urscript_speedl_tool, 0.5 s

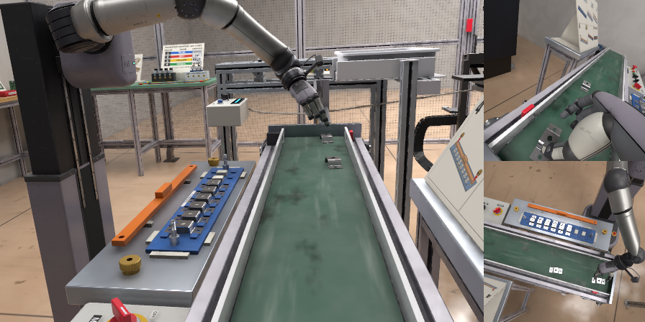R 195 186 1028, 47 88 -1, -2 0 -100, 27, tips 13 12 104, 13 67 105, 6 37 62, -9 34 55. Base. Camera 1138, -1 26 96, 100 5 0

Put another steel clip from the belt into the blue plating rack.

speedl(in_tool([-0.032, 0.000, 0.061, 0.00, 0.00, 0.00]), a=5)
rq_move(177)
set_thumb([0.000, -0.001, 0.000])
set_index([0.000, 0.001, 0.000])
set_middle([0.000, 0.000, 0.000])
set_ring([0.000, 0.000, 0.000])
set_base([0.000, 0.000, 0.000])
